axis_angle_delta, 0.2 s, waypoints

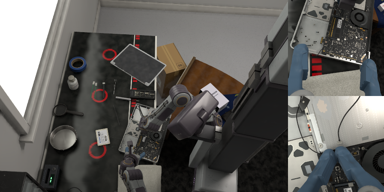R 363 -211 37, -3 -34 -94, -99 10 0, 0. L 391 -6 155, -6 -71 -70, -100 9 0, 72. Base. Camera 301 486 1491, 7 -53 -85, -98 -20 4

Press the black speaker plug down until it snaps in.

right position: -0.1 -0.1 0.0
left position: 0.0 0.0 0.0; rotation: -0.97 -0.24 0.05 0.8
base: 0.0 0.0 0.0
